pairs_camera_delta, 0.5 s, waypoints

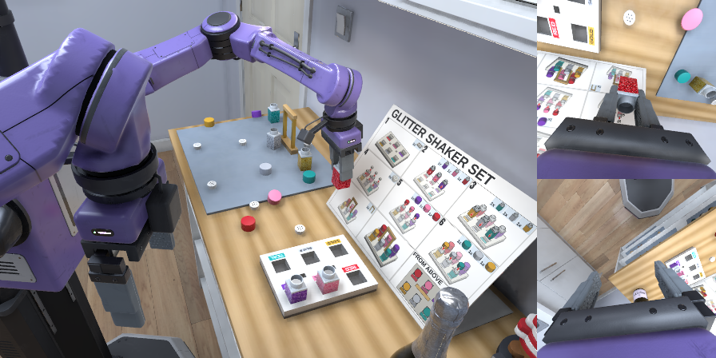R -132 103 420, 0 81 59, 9 -58 81, 94. L 168 -21 888, 15 76 63, -33 -56 76, 31. Base. Camera 654, 1 -81 -59

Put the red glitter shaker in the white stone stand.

R: position x=+0 y=+0 z=+0 rotation rx=+0.1 ry=+0.0 rz=+0.0 | L: position x=+12 y=+124 z=-112 rotation rx=-0.4 ry=+0.2 rz=-0.2 grip=-10 | base forward=+0 left=+0 turn_left=+0.0
